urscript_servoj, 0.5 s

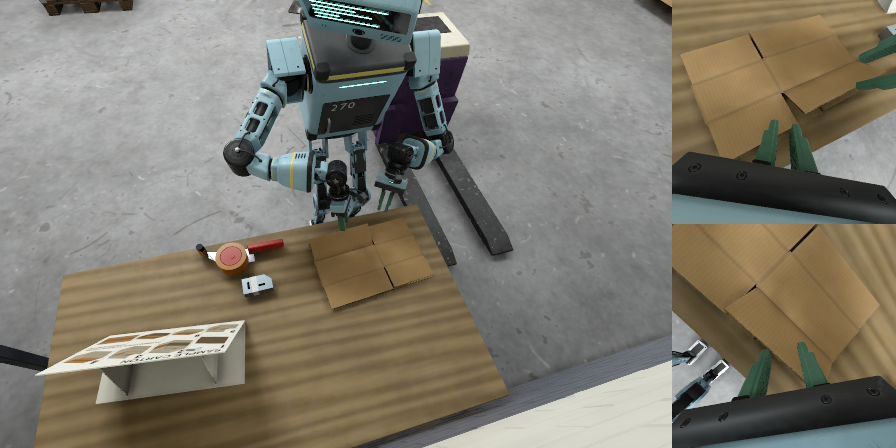R joints 89 42 -83 114 56 -78 11, 497 -152 119, 34 9 -93, 83 -49 26, 36. L joints 53 20 -54 119 23 -84 29, 463 13 114, 51 -36 -78, -58 -81 0, 16. Torso joints 457. Base. Camera 1080 -409 1115, -50 19 -84, 28 96 5
servoj([1.5599, 0.7292, -1.4467, 1.9825, 0.9687, -1.3688, 0.1968]) # right
rq_move(172) # right
servoj([0.9313, 0.3534, -0.9379, 2.0706, 0.4074, -1.4604, 0.5148]) # left
rq_move(218) # left
set_torso([0.457])
set_base([0.000, 0.000, 0.0000])

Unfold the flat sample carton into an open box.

servoj([1.5160, 0.7974, -1.3594, 1.8799, 1.1764, -1.2896, 0.3167]) # right
rq_move(165) # right
servoj([0.8492, 0.1429, -1.0708, 1.9908, -0.0318, -1.6238, 0.8644]) # left
rq_move(234) # left
